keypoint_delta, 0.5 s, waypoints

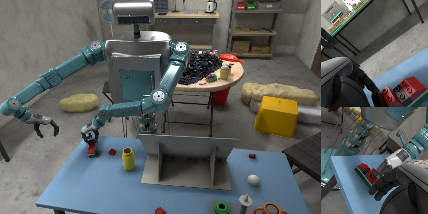R -599 695 909, 0 100 0, 95 0 30, 47, tips 15 16 124, 24 78 125, 7 78 125. L -408 787 958, -4 100 0, 100 4 9, 15, tips 15 -26 124, 16 -67 125, 7 -45 63. Base. Camera 859, -2 52 86, 100 3 0

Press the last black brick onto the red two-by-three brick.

R500500500505500501496500498t500500500m500500500 L499506501486499499516500501t503484496i502516496m500500500 B500500500
